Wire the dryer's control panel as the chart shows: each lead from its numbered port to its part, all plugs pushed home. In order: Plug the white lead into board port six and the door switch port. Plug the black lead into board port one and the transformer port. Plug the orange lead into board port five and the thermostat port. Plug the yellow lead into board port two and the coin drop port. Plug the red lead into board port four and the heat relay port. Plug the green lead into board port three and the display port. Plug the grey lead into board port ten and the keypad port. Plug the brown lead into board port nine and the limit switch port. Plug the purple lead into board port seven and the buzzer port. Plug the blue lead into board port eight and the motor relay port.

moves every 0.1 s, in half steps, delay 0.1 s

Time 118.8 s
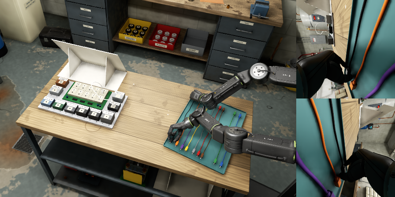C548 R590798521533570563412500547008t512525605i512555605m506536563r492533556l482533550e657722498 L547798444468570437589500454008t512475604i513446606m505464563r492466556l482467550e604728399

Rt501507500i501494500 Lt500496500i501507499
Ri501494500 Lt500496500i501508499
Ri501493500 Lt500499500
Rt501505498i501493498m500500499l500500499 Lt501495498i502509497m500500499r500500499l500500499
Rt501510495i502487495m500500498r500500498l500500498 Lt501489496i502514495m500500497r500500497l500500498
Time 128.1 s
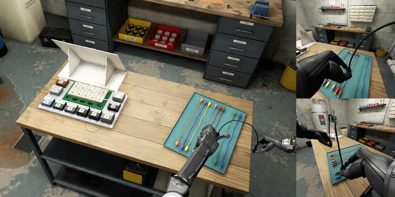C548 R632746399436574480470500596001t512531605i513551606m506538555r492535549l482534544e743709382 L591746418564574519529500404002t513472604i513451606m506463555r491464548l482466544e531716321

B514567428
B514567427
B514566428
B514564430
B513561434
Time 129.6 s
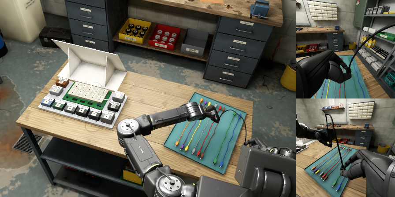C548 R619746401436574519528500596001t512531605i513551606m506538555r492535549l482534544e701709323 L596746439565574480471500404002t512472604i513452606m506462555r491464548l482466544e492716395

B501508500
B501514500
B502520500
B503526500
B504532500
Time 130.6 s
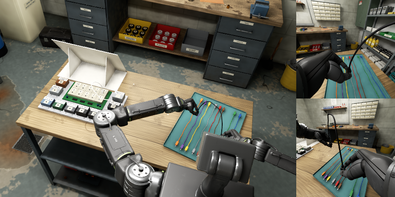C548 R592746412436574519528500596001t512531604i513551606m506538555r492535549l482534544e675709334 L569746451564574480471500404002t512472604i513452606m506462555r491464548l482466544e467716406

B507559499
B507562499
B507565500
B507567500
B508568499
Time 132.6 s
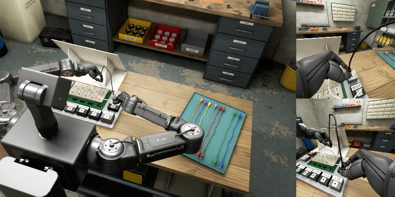C548 R469746465436574520529500596001t512531604i513551606m506538555r492535549l482534544e552709386 L446746504564574480470500405002t513471604i513451606m506462555r491464548l482466544e343716459

B503527500
B503521500
B502514500
B501508500
hold
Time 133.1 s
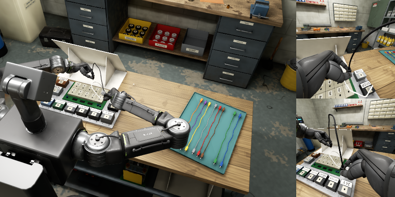C548 R458746470436574520529500596001t512531604i513551606m506538555r492535549l482534544e539709391 L435746509564574480470500405002t513471604i513451606m506462555r491464548l482466544e331716465

hold
hold
hold
hold
Ri501491497 Li502509497
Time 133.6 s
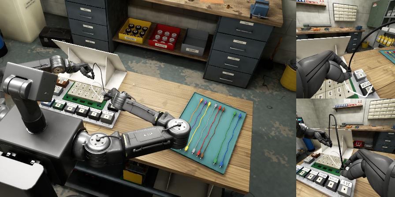C548 R458746470436574520529500596001t512531604i513551606m506538555r492535549l482534544e539709391 L436746508564574480470500405002t513471604i513451606m506462555r491464548l482466544e330716465

R499502498t502512496i502487495 L499502498t501488496i502513495
R499504496t502514495i502485495m500500499r500501499l500501499 L501504496t501487496i502515495m500500499r500500499l500500499
R499508498 L503508495500502500500l500499499
R498510499m500500498r500501498 L503512495m500500498
R498512499501500502500 L501514498502502499500t502486495
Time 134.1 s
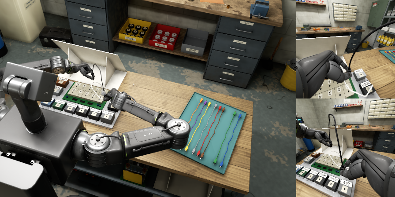C548 R458747470436574520529500596000t513531604i513550606m506538554r492536548l482535543e538709391 L436747508564574479470500405001t513471604i513452606m506462554r491464548l482465543e331717465

R498510499 L501514498501502498500
R498510499 L501514498
R499510498 L503514497502504499500
R499512498 L503514497
R499512498 L503514497
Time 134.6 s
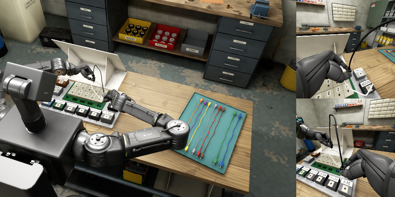C548 R458749470435574520529500596000t513531604i513550606m506538553r492536547l482535543e538711391 L436750508564574479468501405001t513471604i513452606m506462553r491464548l482465543e331718465

R499512498 L501514498500502500500
R498512499 L501514498499502498500
R497512497501500502500 L501516498
R497512497 L501516498501502498500
R499512498 L503516497502502499500
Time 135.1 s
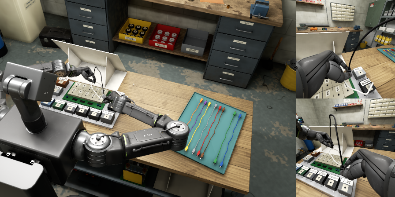C548 R458752470435573520529500596000t513531604i513550606m506538553r492536547l482535543e538713392 L437753508564573478467501406001t513471604i513452606m506462553r491464548l482465543e331720465

R499512498 L503514497
R499512498 L503514497500502500500
R499512496 L501514498500504500500
R499512498 L501514498
R499510498502500501500 L501514498
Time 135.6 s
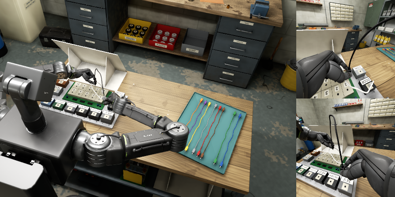C548 R458755470434573520529500596000t513531604i513550606m506538553r492536547l482535543e538714391 L438756508564573477465501406001t513471604i513452606m506462553r491464548l482465543e332721465

R499510498 L501514498501502498500
R499512498 L501514498
R499512498 L501514498501502498500
R498512499 L501514498
R498512499 L501514498500502500500
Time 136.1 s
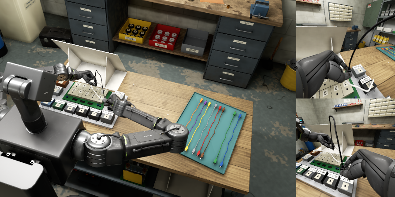C548 R458757470434572521529499596000t513531604i513550606m506538553r492536547l482535543e538716391 L438759508565573476464502407001t513471604i513452606m506462553r491464548l482465543e333723465

R498512499501498502500 L501514498500504500500
R499512498 L501514498
R499510498 L504514499t501486496i503516494r500499499l500500499
R499510498 L504514499502502499500
R499510498 L502514499
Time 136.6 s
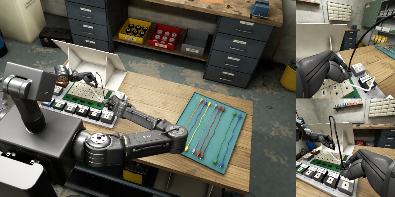C548 R458760470433572520528499596000t513531604i513550606m506538553r492536547l482535543e537718391 L439762508564572475462502408001t513471604i514452606m506462553r491464547l482465543e333724465

R499512498 L501514498502502499500
R498512499 L501514498
R498512499 L503514497501502498500
R499512498 L504514499
R499512498501500502500 L502514499500502500500
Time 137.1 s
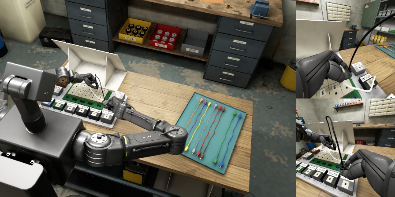C548 R457762470433572520528499596000t513531604i513550606m506538553r492536547l482535543e537719391 L439765508564572475461503408001t513471605i514452606m506462553r491463547l481465542e334725465

R499512498 L502514499500502500500
R499512498 L501514498500502500500
R499512498 L501514498
R498512499 L499514498502502499500
R498512499 L499514498
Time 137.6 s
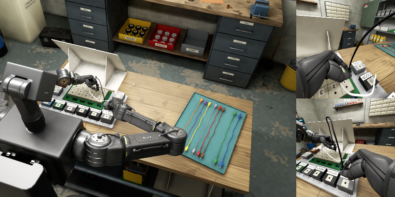C548 R458765470432571520528500596000t513531604i513550606m506538553r492536547l482535543e537721390 L440768508564572474459503409001t513471605i514452606m506462553r491463547l481465542e335727465

R499512498 L501514498
R499512498e497500505 L501514498500502500500
R499512498 L501514498
R499512498 L501514498499502498500
R499512498 L499514498
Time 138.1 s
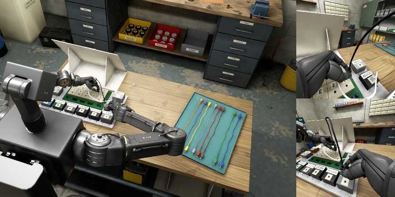C548 R457767470432571520528500596000t513531604i513550606m506538553r492536547l482535543e536722391 L440771508564572474458504409001t513471605i514452606m506462553r491463547l481465542e336728464

R497512497 L499514498
R497512497 L499514498
R499512498 L499514496
R499510498 L499514496
R500510500 L499514498
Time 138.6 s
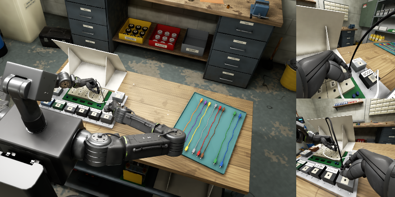C548 R457770470432571520528500596000t513531604i513550606m506538553r492536547l482535543e536723391 L440775508564572473458504409001t513471605i514452606m506462553r491463547l481465542e337729464

R499510498 L499514498
R499512498 L499514498
R499512498 L499514496
R499512498 L499514496
R499512498 L499514498
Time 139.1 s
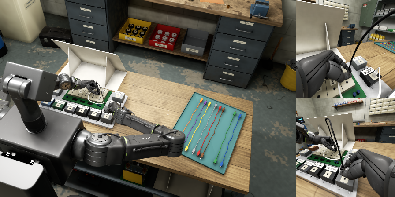C548 R457772470432571520528500596000t513531604i513550606m506538553r492536547l482535543e536724391 L440778508564572473458504409001t513471605i514453606m506462553r491463547l481465542e337730464

R499512498 L499514498e507498504
R499512498 L499514498e508498506
R499512498 L499514498e507500504
R499512498 L499514498
R499510498 L499514498
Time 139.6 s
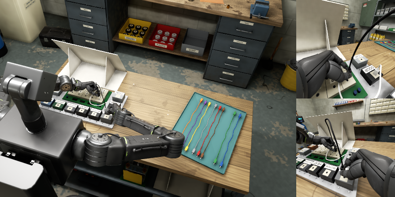C548 R457775470432571520528500596000t513531604i513550606m506538553r492536547l482535543e535726390 L440781508565572473458504409001t513471605i514453606m506462553r491463547l481465542e338731464

R499508498 L499512498
hold
hold
hold
hold
hold
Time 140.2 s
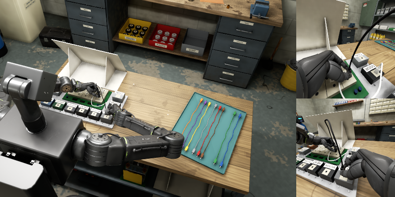C548 R458777470432571520528500596000t513531604i513550606m506538553r492536547l482535543e535727390 L440783508565572473458504409001t513471605i514453606m506462553r491463547l481465542e339731464

L499502498497502503500
L499506498493502504500
L499508498489500505500
L498510499489500505500
L498510499491500505500
hold
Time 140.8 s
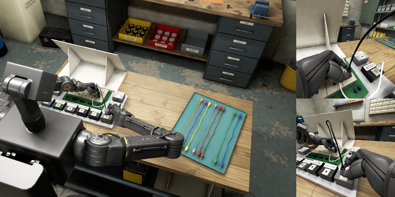C548 R458777470432571520528500596000t513531604i513550606m506538553r492536547l482535543e535727390 L440784508563572470457499410001t513471605i514453606m506462553r491463547l481465542e340730465

L499506498
L499506498
L499506498
L499506498
L499506496
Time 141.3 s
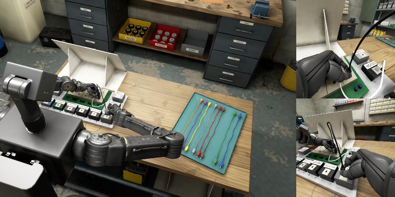C548 R458777470432571520528500596000t513531604i513550606m506538553r492536547l482535543e535727390 L440786509562572468457496410001t513471605i514453606m506462553r491463547l481465542e341731465

L499508496
R498500499 Lt501484494i502518493
Lt502481493i503521491
R499498498 L499498498t503478491i503523489
Lt503476490i503525488
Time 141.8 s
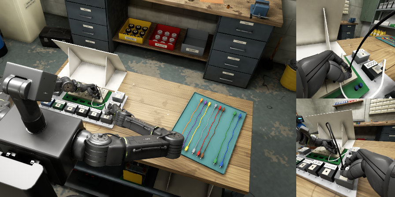C548 R457777470432571520528500596000t513531604i513550606m506538553r492536547l482535543e535727390 L440787508562572468457496410001t513471605i516453606m506462553r491463547l481465542e341731465

hold
Lt503476490
hold
hold
Lt504474489i505526487
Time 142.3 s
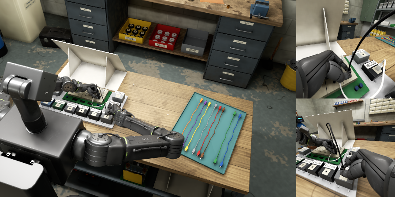C548 R458776470432571520528500596000t513531604i513550606m506538553r492536547l482535543e535727390 L440787509562572468457496410001t512471605i513453606m506462553r491463547l481465542e341731465

Lt503481493i504520491
Rt501514495i503486494 Lt502484495i503517494
L499502496
L499504496t503481493i504520491
L499506496t503477491i504524489
L499508498t504474489i505526487
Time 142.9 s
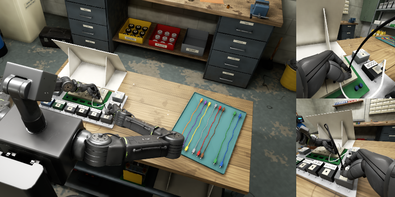C548 R458776470432571520528500596000t512531604i514550605m506538553r492536547l482535543e535727390 L440787509562572468457496410001t512472605i513454606m506462553r491463547l481465542e341731465

L499510498t504471487i505528485
L501510498t505469486i506531483
L501512496t505467485i506532482
R500500500 L501512496
L499514496t505467484
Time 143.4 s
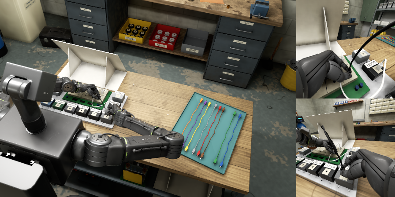C548 R457776470432571520528500596000t512531604i515550605m506538553r492536547l482535543e535727390 L440787509562572468457496410001t512472605i514454606m506462553r491463547l481465542e342732465

L501516498
L501514498
Rt503514495i501487495 L501514496
hold
L499514496
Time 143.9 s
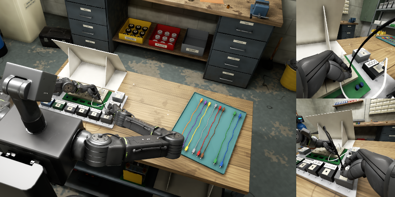C548 R458776470432571520528499596000t512531604i514550605m506538553r492536547l482535543e535727390 L440789509562572468457496410001t513471605i514454606m506462553r491463547l481465542e342733465

hold
hold
L501514496
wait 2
L501510496
Rt504515495 L501508496
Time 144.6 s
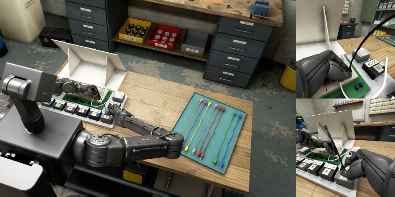C548 R458776470433571520528499596000t512531604i514550605m506538553r492536547l482535543e535727390 L440789509562572468457497410001t513471605i514454606m506462553r491463547l481465542e342733465

L501504496
L501500496
L501496496
L499494496
Rt501514494
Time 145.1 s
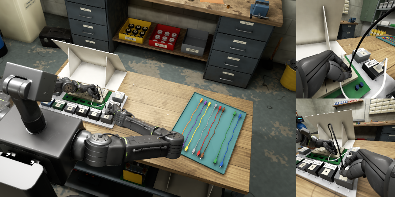C548 R458777470432571520528500596000t515531605i513550605m506538553r492536547l482535543e535727390 L440788509562572468457496410001t512471605i514454606m506462553r491463547l481465542e342732465

hold
Lt504475490i505526488
Lt502483494i503518493
hold
hold
Rt500514495 Lt503482494
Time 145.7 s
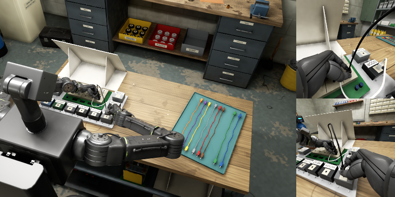C548 R458776470432571520528500596000t515531604i513550605m506538553r492536547l482535543e535727390 L440788509562572468457496410001t511471605i514453606m506462553r491463547l481465542e342732465

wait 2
Lt503480493i503520492
Lt503482494i503519493
hold
R497502497502500499500
R497506497506500500500 Lt503479492i504522491
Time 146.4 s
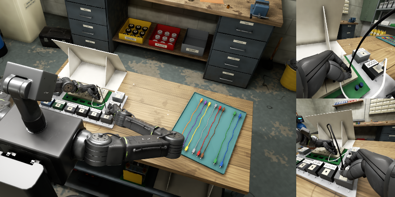C548 R458776470432571520528500596000t514531604i513550605m506538553r492536547l482535543e535727390 L440788509562572468457496410001t511472605i513453606m506462553r491463547l481465542e342732465

R496510495508500500500 Lt504476491i505524489
R498512494510500499500 Lt503479492i504521491
R498512494510500499500 Lt504476491i505524489
R499510496 Lt503478492i504522491
R499508498 Lt504476491i505524489
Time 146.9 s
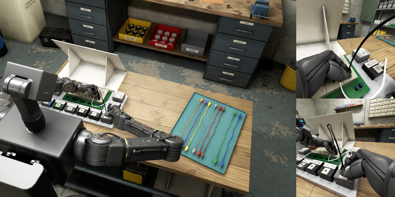C548 R457779470433570524528494596000t514531604i513550605m506538553r492536547l482535543e534730388 L440788509562572468457496410001t511472605i513453606m506462553r491463547l481465542e342732465

R499508498 Lt503478492i504522490
R500506500 Lt503481493i504520492
R499506498 Lt503482494i503519493
R499506498
R499506498
